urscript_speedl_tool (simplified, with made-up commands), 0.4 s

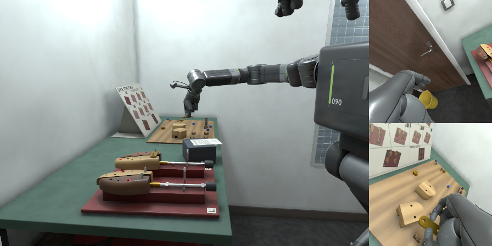R 17 241 1192, -3 100 0, -15 0 99, 7, tips 18 31 107, 18 61 108, 6 45 63, -10 43 56, -22 42 51. L 192 -83 371, 0 100 0, 97 0 25, 96, tips 15 12 123, 21 -106 124, 4 -106 125, -13 -107 122, -28 -104 102. Base. Camera 361, 0 22 98, 100 0 0

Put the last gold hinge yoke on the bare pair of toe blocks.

right: speedl(in_tool([0.092, -0.221, 0.006, 0.03, 0.04, -0.54]), a=5)
right: rq_move(255)
right: set_thumb([0.000, 0.000, 0.000])
right: set_index([0.000, 0.000, 0.000])
right: set_middle([0.000, 0.000, 0.000])
right: set_ring([0.000, 0.000, 0.000])
right: set_little([0.000, 0.000, 0.000])
left: speedl(in_tool([0.000, -0.001, 0.000, 0.00, 0.00, 0.00]), a=5)
left: rq_move(0)
left: set_thumb([0.000, 0.000, 0.000])
left: set_index([0.000, 0.000, 0.000])
left: set_middle([0.000, 0.000, 0.000])
left: set_ring([0.000, 0.000, 0.000])
left: set_little([0.000, 0.000, 0.000])
set_base([0.000, 0.000, 0.000])
